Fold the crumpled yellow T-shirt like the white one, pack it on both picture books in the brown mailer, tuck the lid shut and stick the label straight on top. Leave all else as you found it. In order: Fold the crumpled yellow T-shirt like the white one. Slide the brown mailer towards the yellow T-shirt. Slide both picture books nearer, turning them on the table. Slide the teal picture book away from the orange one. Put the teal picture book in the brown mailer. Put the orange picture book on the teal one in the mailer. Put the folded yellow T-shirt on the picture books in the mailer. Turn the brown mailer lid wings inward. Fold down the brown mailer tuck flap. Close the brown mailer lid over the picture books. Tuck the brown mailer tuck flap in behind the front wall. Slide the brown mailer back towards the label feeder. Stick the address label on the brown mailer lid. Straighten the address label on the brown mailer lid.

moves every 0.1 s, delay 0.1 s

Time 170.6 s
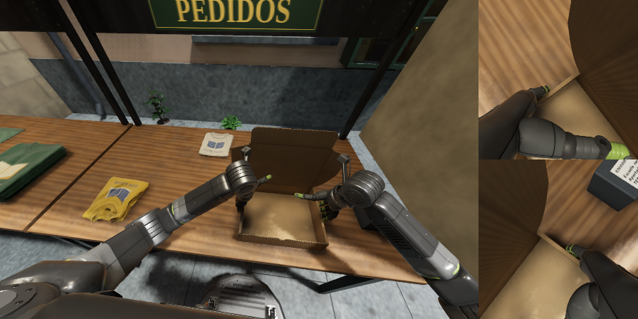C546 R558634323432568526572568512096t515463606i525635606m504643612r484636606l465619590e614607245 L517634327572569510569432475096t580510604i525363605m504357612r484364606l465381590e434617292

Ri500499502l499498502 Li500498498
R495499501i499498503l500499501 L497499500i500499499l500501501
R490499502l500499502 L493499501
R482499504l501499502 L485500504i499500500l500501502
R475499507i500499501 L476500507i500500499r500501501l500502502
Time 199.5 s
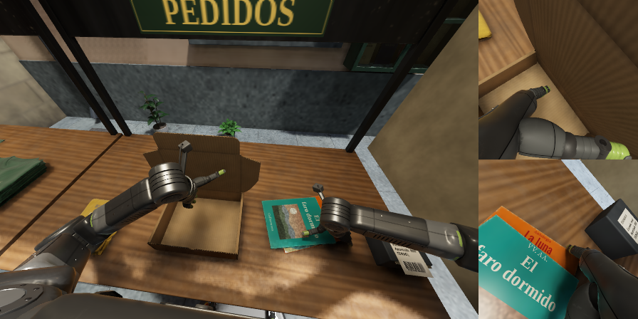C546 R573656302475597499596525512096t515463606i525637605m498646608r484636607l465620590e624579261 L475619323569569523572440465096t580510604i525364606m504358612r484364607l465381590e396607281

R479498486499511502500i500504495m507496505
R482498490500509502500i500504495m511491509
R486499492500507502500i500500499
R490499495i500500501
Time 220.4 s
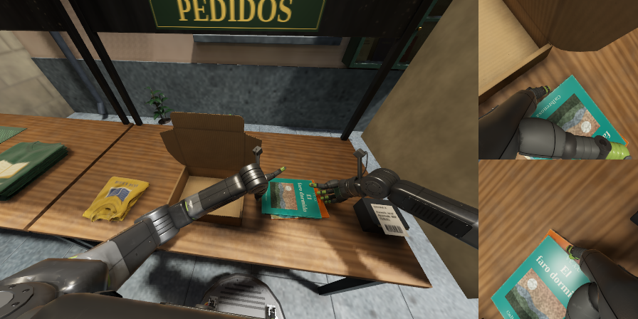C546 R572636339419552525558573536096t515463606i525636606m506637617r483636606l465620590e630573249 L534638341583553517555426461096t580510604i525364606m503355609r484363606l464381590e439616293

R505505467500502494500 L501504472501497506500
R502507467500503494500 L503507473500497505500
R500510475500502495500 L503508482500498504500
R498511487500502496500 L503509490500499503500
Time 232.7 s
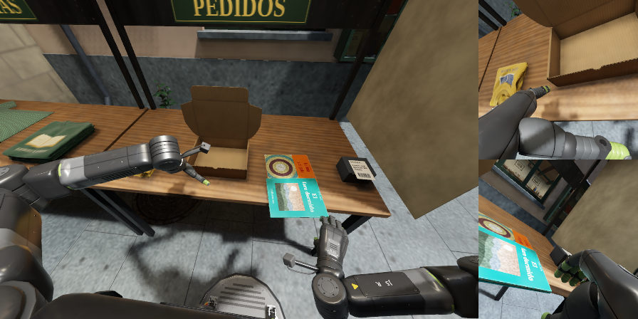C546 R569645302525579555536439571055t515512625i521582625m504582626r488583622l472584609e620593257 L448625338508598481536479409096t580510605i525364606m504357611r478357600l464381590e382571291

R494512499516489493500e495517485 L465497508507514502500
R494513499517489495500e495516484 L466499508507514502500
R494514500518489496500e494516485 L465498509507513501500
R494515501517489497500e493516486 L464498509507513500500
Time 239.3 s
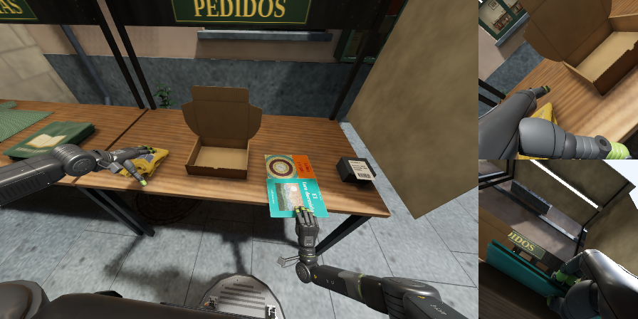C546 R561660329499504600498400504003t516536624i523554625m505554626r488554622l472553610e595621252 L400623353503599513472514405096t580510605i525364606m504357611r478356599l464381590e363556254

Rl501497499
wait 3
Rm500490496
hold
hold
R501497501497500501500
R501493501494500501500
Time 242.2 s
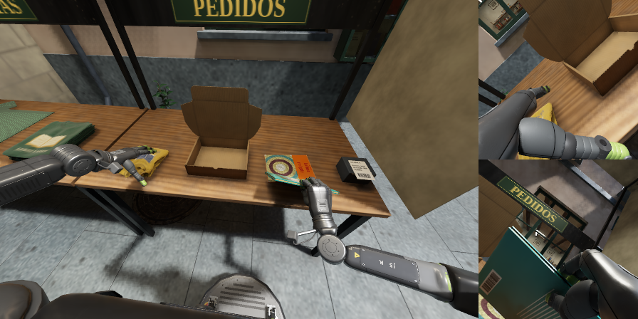C546 R559626337501551586500414551002t519538624i525557626m504553626r488552621l473551609e623594248 L400623353503599513472514405096t580510605i525364606m504357611r478356599l464381590e363556254

R496486506500499497500
R493477510499498495500
R489473513498498494500l500501500
R486471515497498494500
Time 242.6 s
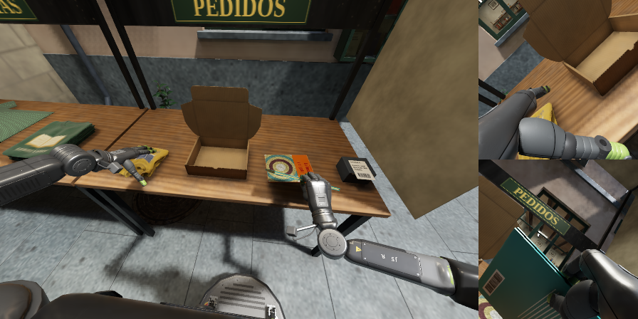C546 R557620339502552586495415552002t517538624i519558626m503554626r488551621l475551608e623592251 L400623353503599513472514405096t580510605i525364606m504357611r478356599l464381590e363556254

R482473516497498495500
R480475515496498495500t497528487l498501500
R477476515496498496500e490495526
R477479513496498496500
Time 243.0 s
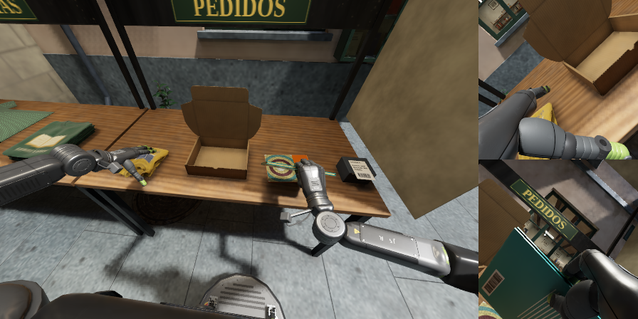C546 R550611345504556583488418556002t516538624i519557626m503554626r488552621l474552609e622590257 L400623353503599513472514405096t580510605i525364606m504357611r478356599l464381590e363556254

R478482511497498497500
R483486508497499498500
R488489506
R493494503499500499500
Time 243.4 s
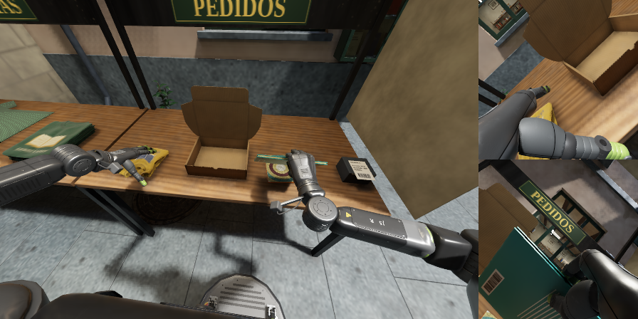C546 R543605349505560580484421560002t516538624i519557626m503554626r488552621l473553609e618589266 L400623353503599513472514405096t580510605i525364606m504357611r478356599l464381590e363556254

Rt496528487
R501498499
hold
hold
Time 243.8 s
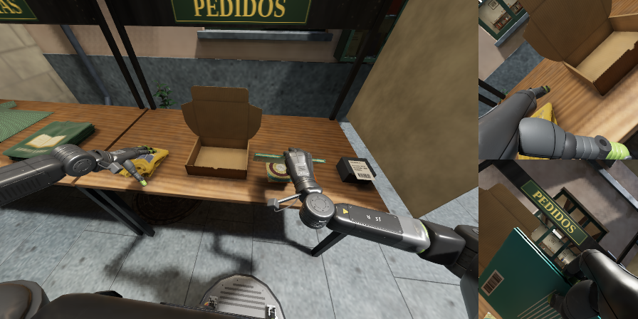C546 R541605350505560579483422560002t516538624i519557626m503554626r488552621l473553609e617589268 L400623353503599513472514405096t580510605i525364606m504357611r478356599l464381590e363556254

hold
hold
R501498499
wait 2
Rt495527487i500478490 B502504500
B509514500
B518527500
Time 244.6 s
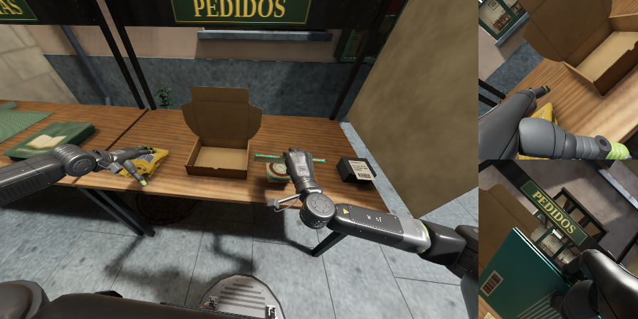C546 R541604350505560580483422560003t516538624i523557626m503554626r488553622l473553609e616589268 L399623353503599513472514405096t580510605i525364606m504357611r478356599l464381590e362556254

Rt496529486i495482492r500496498 L497502503500500499500 B525538501
Ri494486493m501493496 L494505506 B526541501
L496503503 B523536500
Rt499531486i498483492l502498499 B516525500
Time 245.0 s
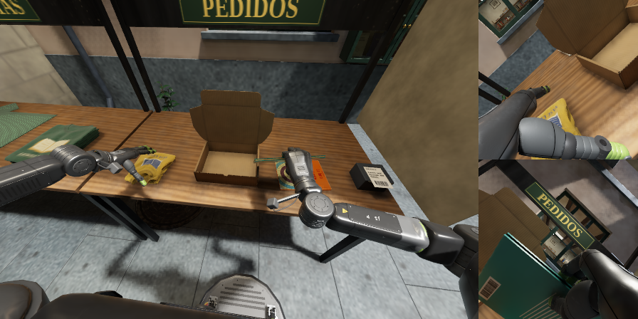C546 R541605350505561579483422560003t513536624i521555625m504554626r488553622l472554609e619589266 L400624353504599513472514405096t580510605i525364606m504357611r478356599l464381590e365556252

hold
Ri499481491
hold
hold
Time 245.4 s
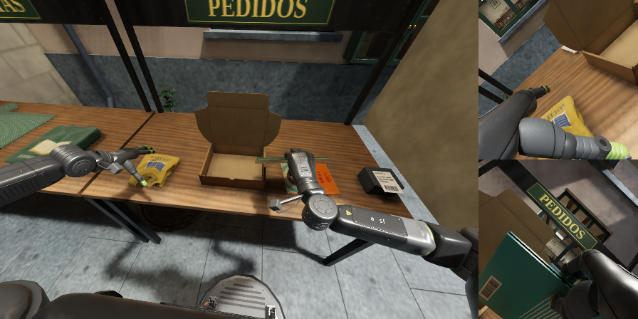C546 R543604349505560580484422560003t513536624i524555625m504554626r487553622l473554609e618588266 L401623352503599514472514405096t580510605i525364606m504357611r478356599l464381590e363556253

Rt500531486i495484492m500493497l500499500
hold
hold
Rt502531486i497483492l501497499
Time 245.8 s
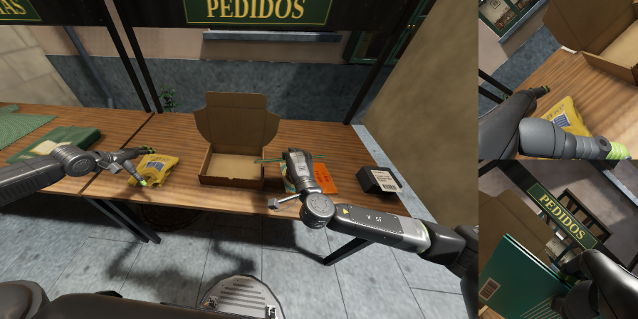C546 R541604350505561579483422560003t512536624i523555625m503554626r487554622l472555609e617589267 L400624353504599513472514405096t580510605i525364606m504357611r478356599l464381590e363556253

hold
hold
hold
R494499503t503532485m501494497
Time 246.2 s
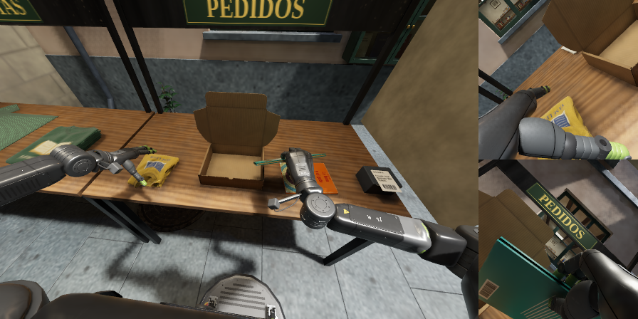C546 R541604350505560580483422560003t513535625i528552624m504553626r488554622l473555609e616589268 L400623353503599514472514405096t580510605i525364606m504357611r478356599l464381590e363556254

R486498508500500500500
R476498514t504533485i491485492l501497499
R470497518499500500500
R466498521t505533486i491484492m500495498e468507531
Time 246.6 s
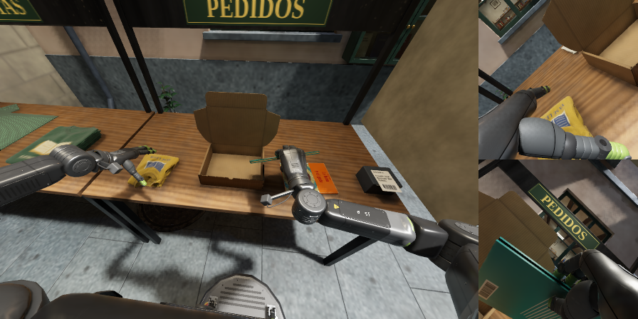C546 R535604353505561579483422561003t513534625i529552624m504553626r488554622l473555609e613591272 L400623353503599514472514405096t580510605i525364606m504357611r478356599l464381590e363556254

R465497522499500500500e467504530
R465497521e466504528
R465497521499500500500e465504525
R466497521t506531485i497480490m501493496l502498499e464503524
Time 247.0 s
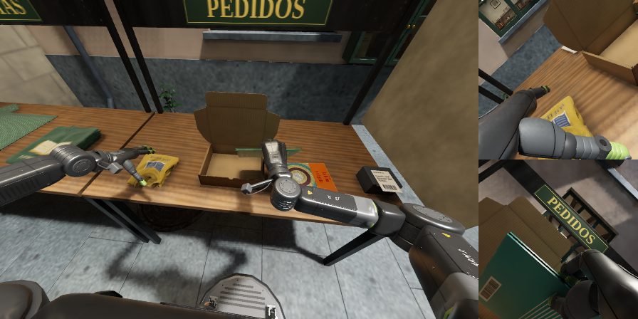C546 R522604362505562578483423562003t513536624i523555626m504554626r488553621l473554609e601593282 L400623353503599514472514405096t580510605i525364606m504357611r478356599l464381590e363556254

R466498521e464502522
R463500523e461501521
R461501525t505530486i501481491m500494497l499500500e457501520
R461503527m500493496l498502501e456500517
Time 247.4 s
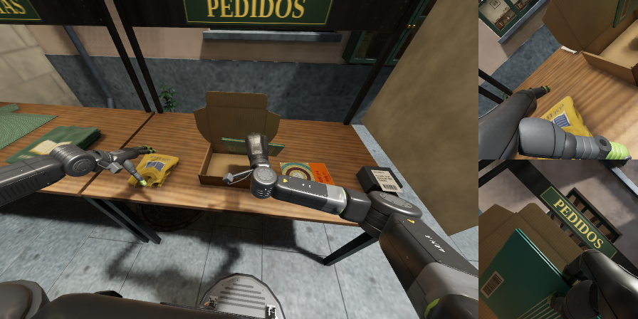C546 R508604371505563577483424563003t515537624i518557625m504554626r488551621l474552608e587594291 L400623353503599513472514405096t580510605i525364606m504357611r478356599l464381590e363556254

R464506526e458500514
R471509523
R479511518t502529487m501493497l500499500
R489517512
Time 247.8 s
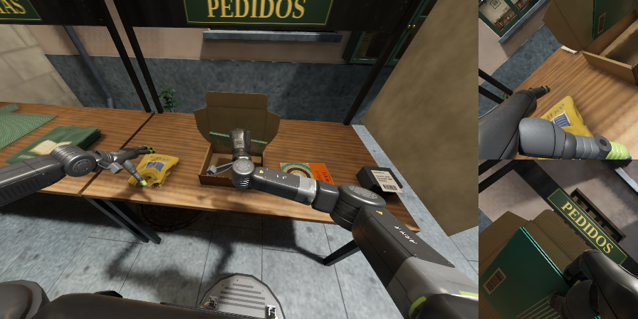C546 R495608381505563578483424563002t516538624i516557625m503553626r488551620l472554609e572594296 L400624353504599513472514405096t580510605i525364606m504357611r478356599l464381590e363556253

R495521507
R499522503
R500518501
R501510499
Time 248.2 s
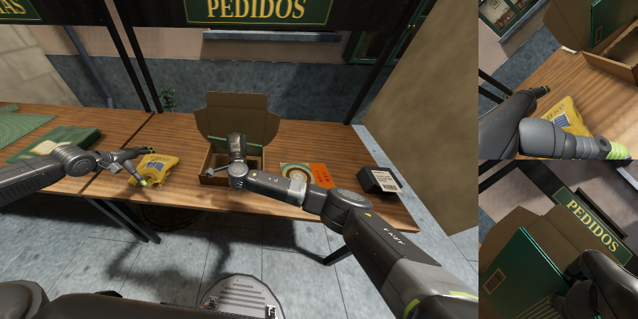C546 R493616384505563578483424563003t516538624i516557625m504553626r488551620l472553609e566597296 L400623353503599513472514405096t580510605i525364606m504357611r478356599l464381590e363556254

hold
Rt501529487i503479491r500499500
hold
hold
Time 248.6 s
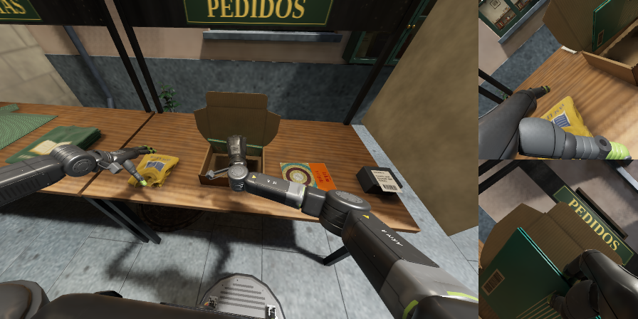C546 R493618384505563578483424563003t517537624i522557626m504554626r488552621l472553609e565598295 L400623353504599514472514405096t580510605i525364606m504357611r478356599l464381590e363556254

hold
Rt498531485r501496498l501498499
R501497499
hold
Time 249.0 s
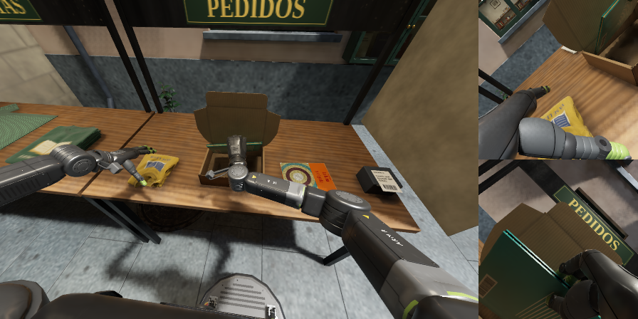C546 R493618384505563578483424563003t518535625i526554625m504553626r488553622l473554609e565598295 L400623353504599513472514405096t580510605i525364606m504357611r478356599l464381590e363556254

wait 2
R500500499500501501500m500494497l502498499
R499502500501503501500e491499502
R498506502501505502500i494481490
R497508503502506502500t497532486m501494497l501499500
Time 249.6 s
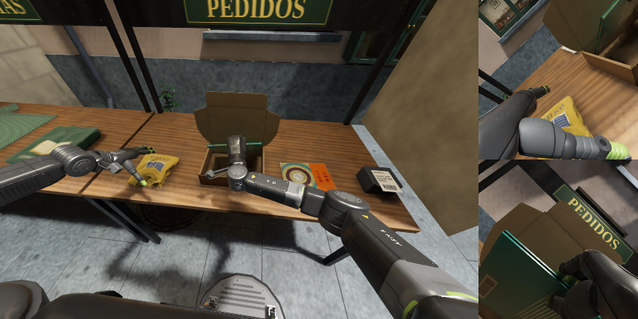C546 R492618384506563577485424563003t518535625i526554625m504553626r488552622l474554609e564598295 L400623353504599513472514405096t580510605i525364606m504357611r478356599l464381590e363556254

R498511503501507502500
R499511502502507502500i500481492l500501500
R500512502502506502500l498501500
R500514501502504501500
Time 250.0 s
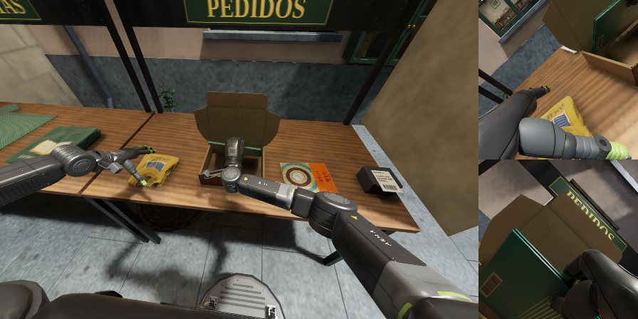C546 R492622386511562578492423563003t515536624i519556625m504553626r488552621l474553609e557600295 L400623353504599513472514405096t580510605i525364606m504357611r478356599l464381590e363556254

R501513500i497480490l499500500
R501511500t500531485l501498499
R501509500502500500500
R501506500
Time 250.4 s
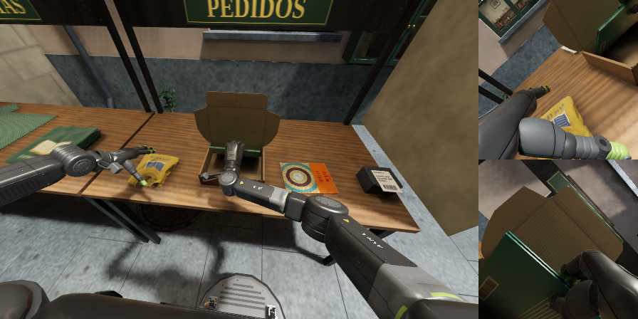C546 R492628387513561578495422562003t514536625i522555625m504553626r488553622l473555609e553602293 L400623353504599513472514405096t580510605i525364606m504357611r478356599l464381590e363556254

R501503499t501531486i498482491l502499500
hold
hold
Ri491480489
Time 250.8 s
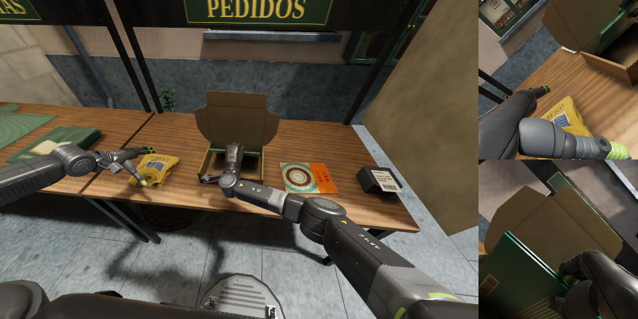C546 R492630387513560579495421561003t516535625i528553625m504553626r488552622l474554609e552603293 L400623353504599514472514405096t580510605i525364606m504357611r478356599l464381590e363556254

hold
hold
R501499498500500500500t501517494i497489495m500497498r500498499
R501499498500500501500t502500500i503498499m500499500r500501500l500501500
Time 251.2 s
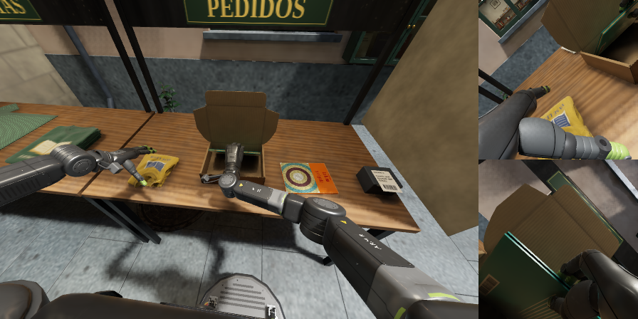C546 R492630387513560579495421561003t514535625i522554625m504553626r488553622l475554609e552603293 L400623353504599513472514405096t580510605i525364606m504357611r478356599l464381590e363556254

R501499497500500502500t502499500i504500500m500501500
R501499497500499503500t501498500i504501500m500502500r500502500l500502500
R501500497500499503500t500499500i502502500m500503500r500503500l500503500
R502501497500499503500t500499500i501503500m500504500r500504500l500504500
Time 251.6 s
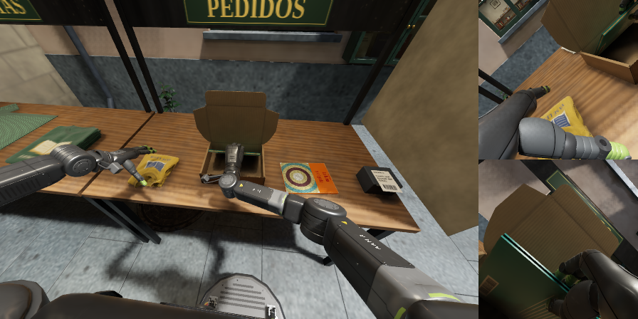C546 R492630386512561579497421562008t515531625i526554625m504554626r488554622l475555609e553603293 L400623353504599514472514405096t580510605i525364606m504357611r478356599l464381590e363556254

R502501497500500503500t500496499i499509500m500510499r500508500l500507500
R502501497500500503500t500490499i498513501m500511499r500513500l499513500
R501501497500500503500t500484498i497517501m500515500r500517500l498518500
R502501497500499503500t500480497i496519500m500516500r500519500l499516501
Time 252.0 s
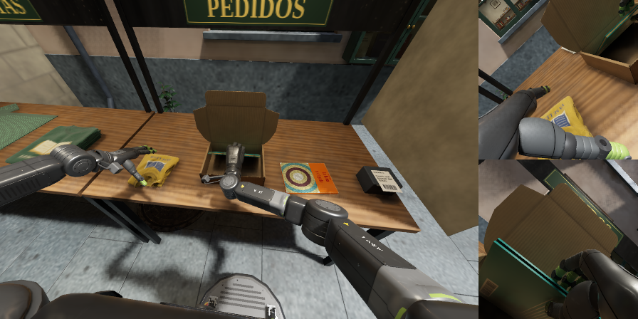C546 R492631386509561579499421562023t515525625i526562625m504563625r488562622l474563609e554604292 L400623353504599514472514405096t580510605i525364606m504357611r478356599l464381590e363556254

R502500497500499503500t500478497i497519500m500518500r500514501l499520500
R502499498500499503500t500477497i497519500m500516500r500518500l500516499
R501499498t501477497i498519500m500519500r500518500l500515497
Rt502478496i499518499m500520500r500518499l500513495
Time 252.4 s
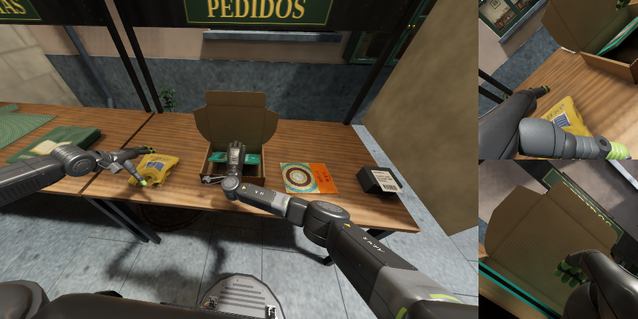C546 R492632385505562579502421562072t515497622i522586626m504583626r488583622l473587609e555605291 L400623353504599514472514405096t580510605i525364606m504357611r478356599l464381590e363556254

Rt501481493i500517496m500521498r500517498l500514493
R501499499t500487494i500510497r500512498l500509495
Rt499494496r500509499
Rt501500500
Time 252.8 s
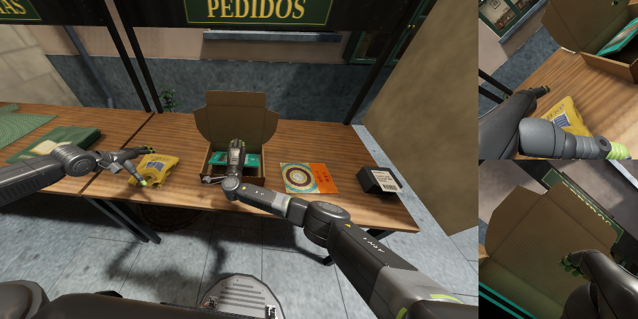C546 R492632385505562579502421562096t517472616i521607623m504607624r488605621l473601604e555605291 L400623353504599514472514405096t580510605i525364606m504357611r478356599l464381590e363556254

Rt501504503
Rt501507504
R501498500500500501500t500509504
Rt498510504
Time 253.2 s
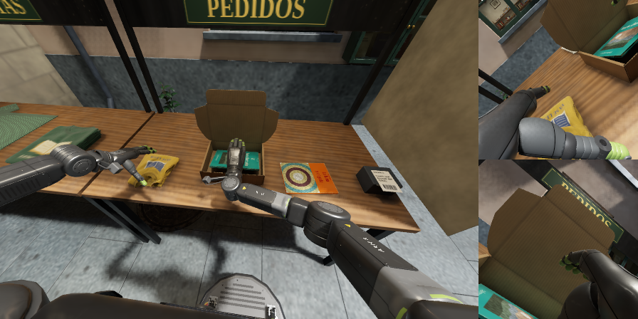C546 R492632385505562578502421562096t517471616i521608623m504609624r488609620l473601604e555605291 L400623353504599514472514405096t580510605i525364606m504357611r478356599l464381590e363556254

R501499499t500510504
Rt500507503
Rt500504502
R501495498499500500500t498502501
